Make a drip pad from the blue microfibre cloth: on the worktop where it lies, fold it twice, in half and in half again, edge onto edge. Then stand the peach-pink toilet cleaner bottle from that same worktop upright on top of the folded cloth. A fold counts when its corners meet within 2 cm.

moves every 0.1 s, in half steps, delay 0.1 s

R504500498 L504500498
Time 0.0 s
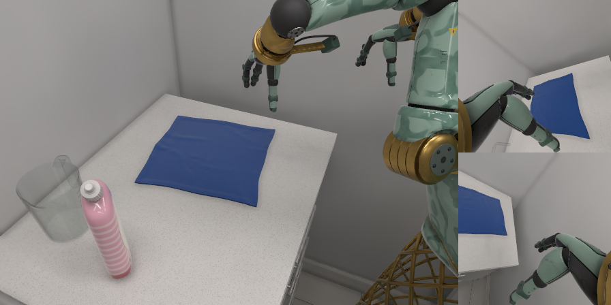C539 R576583420500600500464500593081t513490603i518589604m503590605e640531405 L513582395500600500536500407081t513510603i518411604m503411605e572531376

Lm500501500
Li498500500m500516499
Li496500500m500537488
Li496500500m501547468
Li497500500m502536463
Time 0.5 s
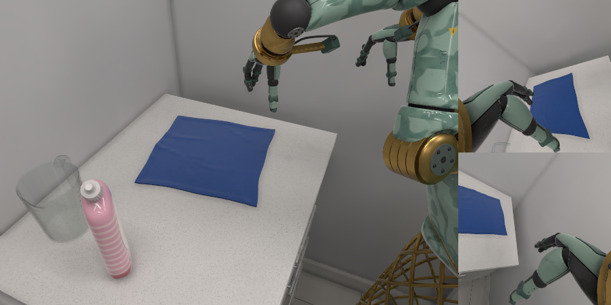C539 R576583420500600500463500593081t513490603i518589604m503590605e640531405 L513582395500600500536500407069t513510603i515411604m504447593e572531376

Lm501517472
hold
Lm500502494
Lm500500496
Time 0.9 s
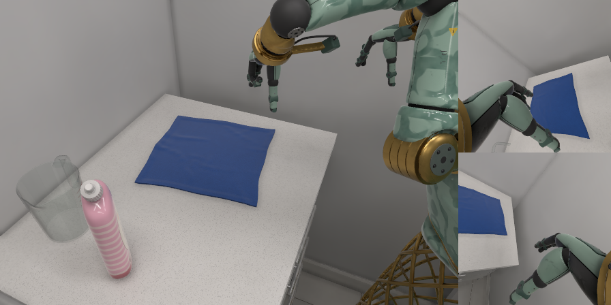C539 R576583420500600500463500593081t513490603i518589604m503590605e640531405 L513582395500600500536500407060t513511603i513411604m505464565e572531376

Rm500499500
Ri498500500m500484499
Ri496500500m500463488
Ri496500500m501453468
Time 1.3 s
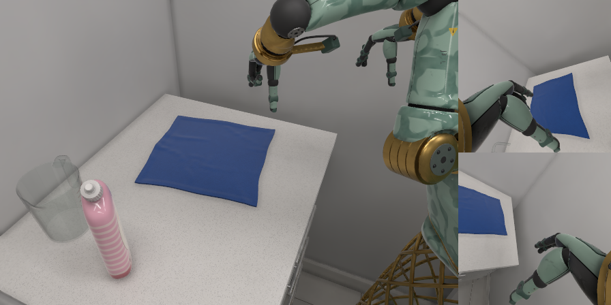C539 R576583420500600500463500593078t513490603i516589604m503572603e640531405 L513582395500600500536500407061t513511603i513411604m505463563e572531376

Ri497500500m502464463
Rm501483472
hold
Rm500498494
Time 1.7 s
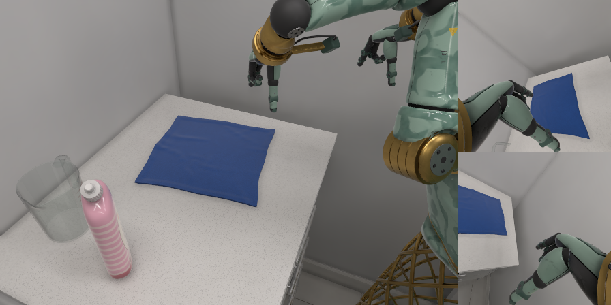C539 R576583420500600500464500593061t513489603i513589604m505537567e640531405 L513582395500600500536500407061t513511603i513411604m505463563e572531376

Rt500501500m500500496 Lt500499500
R492506505498496504500t500509501i500492501 L502506498502494498500t500491501i500508501
R478516516497490510500t500513501i500489501 L497516494503486494500t500488501i500511501
R459528528492482517500t500515501i500487501 L493530489507476489500t500485501i500513501
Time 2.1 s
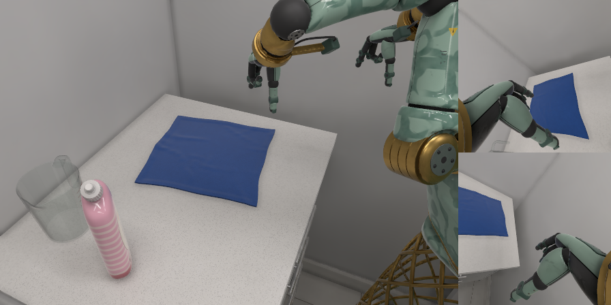C539 R573584421497600499460500592050t513497604i513581605m505537563e640532407 L513584394503600501541500409050t513503604i513418605m505463563e571531376

R438540541488476523500t500513500i500487500 L488542485508468485500t500487500i500513500
R428550546487472526500t500512500i500487500 L488550485510464483500t500487500i500513500
R430556546486472524500t500513500i500488500 L488556485512462483500t500487500i500512500
R434560545486474524500t500506500i500495500 L490560485512464485500t500494500i500505500
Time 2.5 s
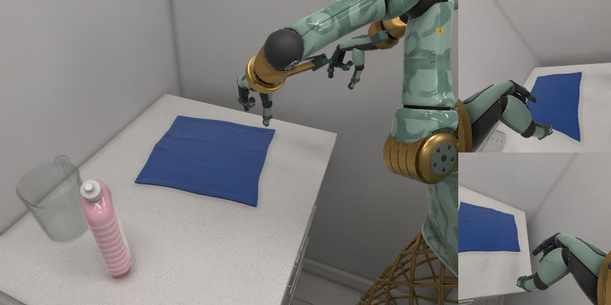C539 R557595431482597486443501582027t513512605i513566605m505537563e635543419 L510595392514598512564500423027t513488605i513434605m505463563e565532378

R436562541484476524500t501519497i501483497m501500498 L494562483513466489500t501482497i501517497m501500498
R440564539486478520500t500502500i500496500m501500500 L496562484513470491500t500498500i500504500m501500500
R445562536488478517500t500502500i500496500 L497560486511472491500i500502500
R453554529488482515500t499495501i499505501m500500501 L495552488509476493500t499505501i499495501m500500501
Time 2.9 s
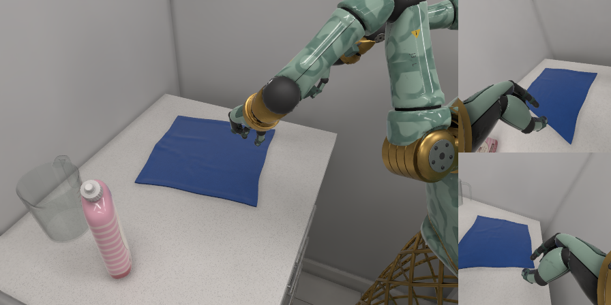C539 R543608440472592471429501570014t513521604i513558605m506537562e627562429 L508609390518595525580500440015t513480604i513442605m506463562e556534377

R464544524491486513500 L497542492508482495500
R479528514495492509500t500498500 L501526494506488495500
R496512502
hold
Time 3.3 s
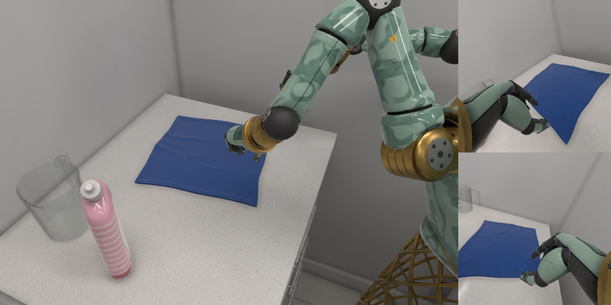C539 R536615443469588464424500565018t513518604i513560605m505537562e622574429 L507615389519593531586500448018t512482605i513440605m506463562e551536377

L506498497500500502500
L504498500
hold
hold
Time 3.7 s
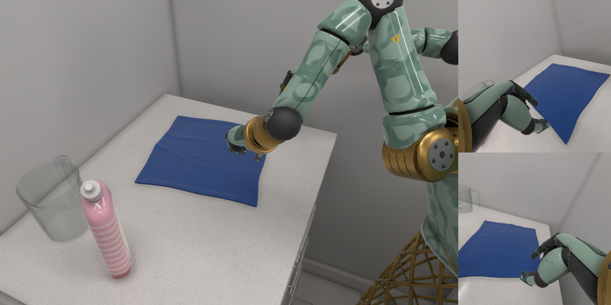C539 R537615443469588465424500565018t513518604i513561605m505537562e622574429 L507615389518593531586500448018t512482605i513439605m506463562e551536377

hold
R509500493 L504500498
hold
R510498495
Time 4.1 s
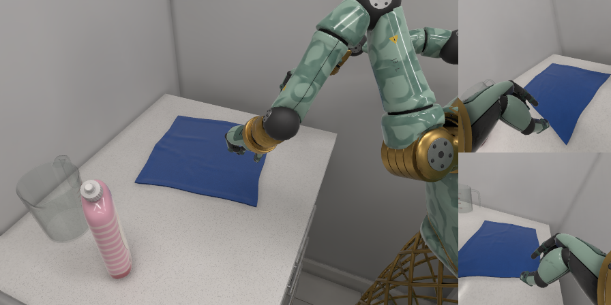C539 R537615443469588465424500565018t513518604i513561605m505537562e623574429 L507615389518593531586500448018t512482605i513439605m506463562e551536377

hold
hold
hold
R506506495 L504506498
R506518495e493524495 L504518498e496522502
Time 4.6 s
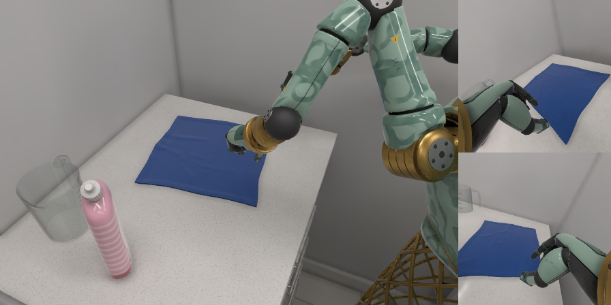C539 R537615443469588465424500565018t513518604i513561605m505537562e623574429 L507615389518593531586500448018t512482605i513439605m506463562e550536377

R506534497e491540495 L504532500e498538502
R506544497e494550497 L502544500e494546503
R506550497e494552497 L504550500e488550505
R506544497e494548497 L504544498e492546505
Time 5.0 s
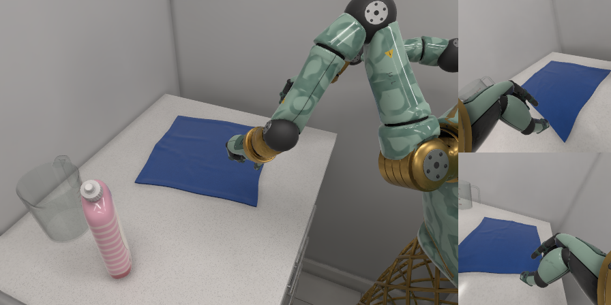C539 R537623443469588465424500565018t513518604i513561605m505537562e623583429 L507623389518593531586500448018t512482605i513439605m506463562e550545378

R506538495e494546497 L504540498e496542502
R506536495e494546497 L504538498e498542502
R506538495e494546497 L504538498e498544502
R506536497e494544497 L502536498e500542502
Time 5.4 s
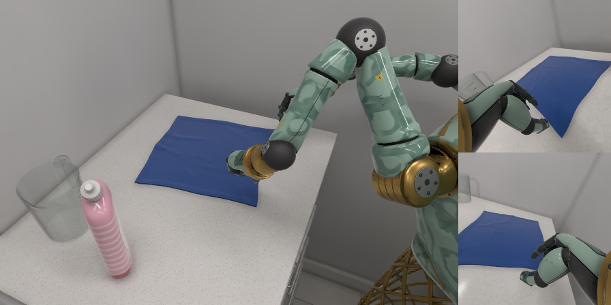C539 R537633443469588465424500565018t513518604i513561605m505537562e623591429 L507633389518593531586500448018t512482605i513439605m506463562e550554377

R506526497e493540495 L502526498e506538501
R506512495
L504500500
hold
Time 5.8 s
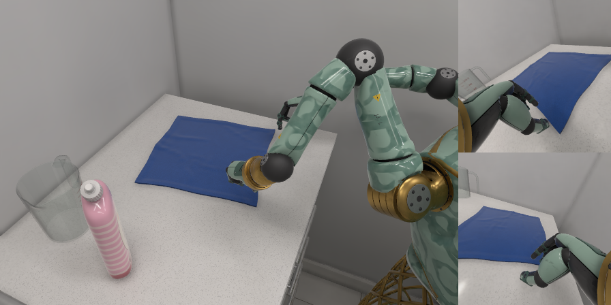C539 R537637443469588465424500565018t513518604i513561605m505537562e623596429 L507637389518593531586500448018t512482605i513439605m506463562e551558377

hold
R506500497
L504504500
L507518507
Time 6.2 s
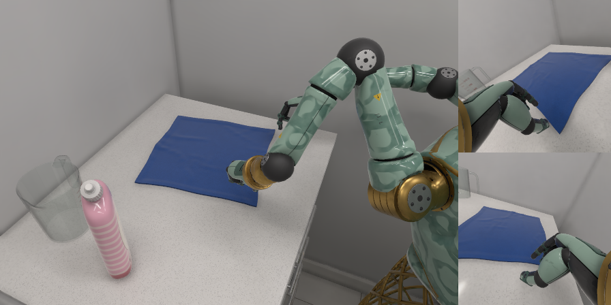C539 R537637443469588465424500565018t513518604i513561605m505537562e623596429 L507637389518593531586500448018t512482605i513439605m506463562e551558377

L512536517
L512548519
L510552515
L507540507
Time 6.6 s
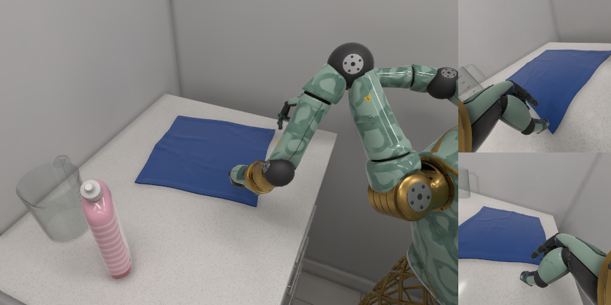C539 R537637443469588465424500566018t513518604i513561605m505537562e623596429 L509646393518593531586500448018t512482605i513439605m506463562e546564382

L504524500
hold
L504502498
hold
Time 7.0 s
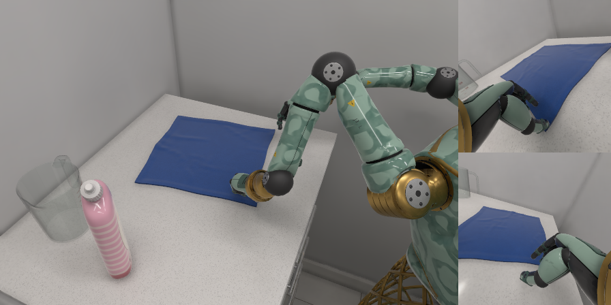C539 R537637443469588465424500565018t513518604i513561605m505537562e623596429 L509650393518593531586500448018t512482605i513439605m506463562e543566383

hold
hold
L502502498500502498500
L502504498
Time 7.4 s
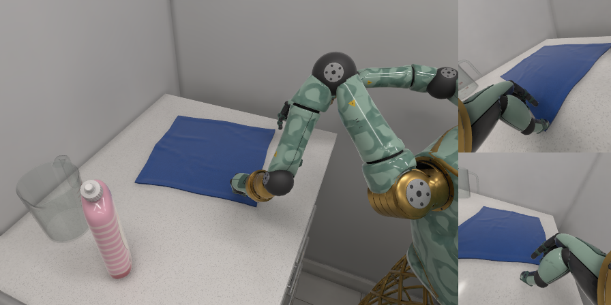C539 R537637443469588465424500566018t513518604i513561605m505537562e623596429 L509651393519593531585500448018t512482605i513439605m506463562e543566383

L504504498500500500500
L504504500
hold
L502502498
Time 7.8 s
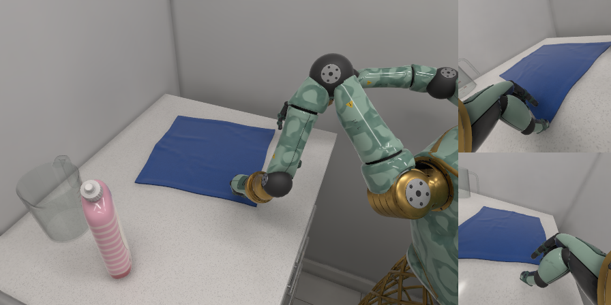C539 R537637443469588465424500565018t513518604i513561605m505537562e623596429 L509652393519593531585500448018t512482605i513439605m506463562e543567383

L502504498
L504506498
L504504498
L504504498
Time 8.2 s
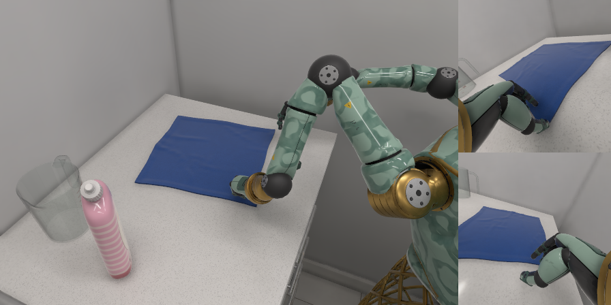C539 R537637443469588465424500566018t513518604i513561605m505537562e623596429 L509653393519593531585500448018t512482605i513439605m506463562e542568383

L504504500
L504504500
L502504498
L502500500
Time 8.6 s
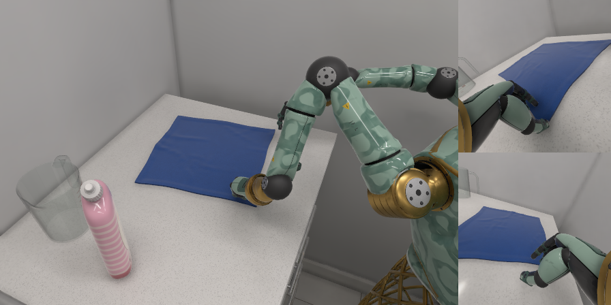C539 R537637443469588465424500565018t513518604i513561605m505537562e623596429 L509653393519593531585500448018t513482604i513439605m506463562e541568383

hold
hold
L504500498
hold
hold
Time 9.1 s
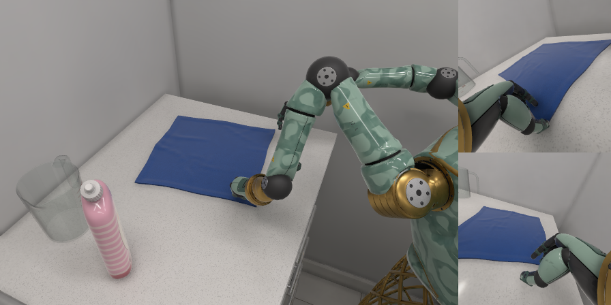C539 R537637443469588465424500565018t513518604i513561605m505537562e623596429 L509653393519593531585500448018t513482604i513439605m506463562e541568383

Lt500498500
Lt500494500i500504500
L502502498
Lt500495500i500504500
Lt500496500i500504500
Lt500496500i500504500
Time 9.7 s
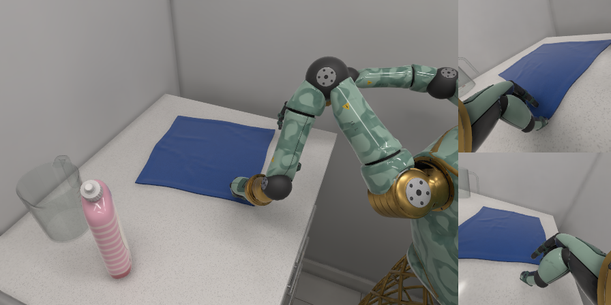C539 R537637443469588465424500566018t513518604i513561605m505537562e623596429 L509653393519593531585500448011t513477605i513442605m506463562e541568383

Lt500496500i500505500
Lt500496500i500505500
Lt499496500i500505500
Lt499496500i500506500
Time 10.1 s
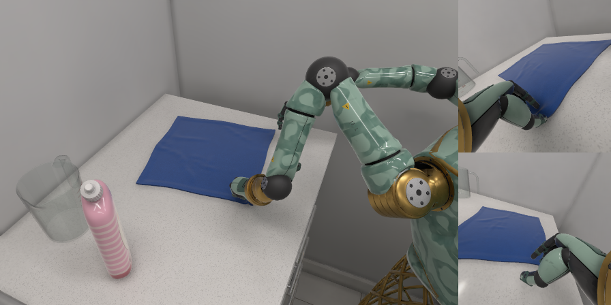C539 R537637443469588465424500566018t513518604i513561605m505537562e623596429 L509653393519593531585500448005t513472605i513447606m506463562e541568383

Lt499495500i500506500
Lt500495500i501506500
Lt500495500i501507500
Lt500494500i501507499
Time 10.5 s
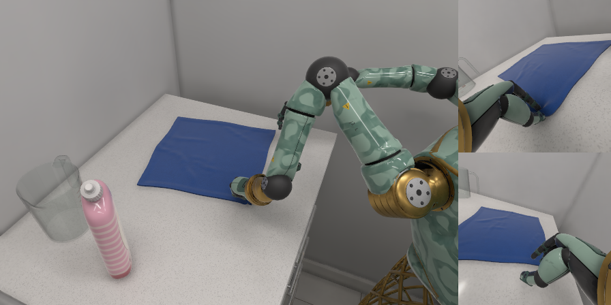C539 R537637443469588465424500566018t513518604i513561605m505537562e623596429 L509653393519593531585500448000t513468605i513451606m505463562e541568383

Lt500493499i501508498
Lt500491499i501503499
Lt500486495i502515495m500500499
Lt503471486i506530485m500500497
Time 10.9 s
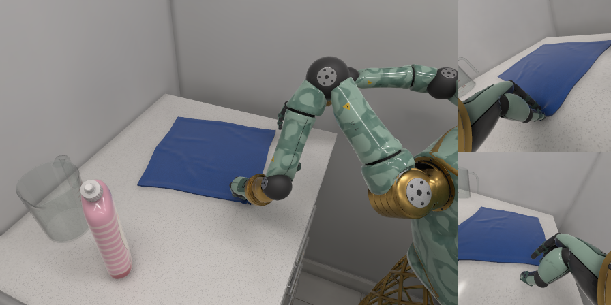C539 R537637443469588465424500566018t513518604i513561605m505537562e623596429 L509653393519593531585500448000t513466606i514451607m505463562e541568383

Lt506457473i510544470
Lt507454470i511544467m500500497
Lm500500497
hold
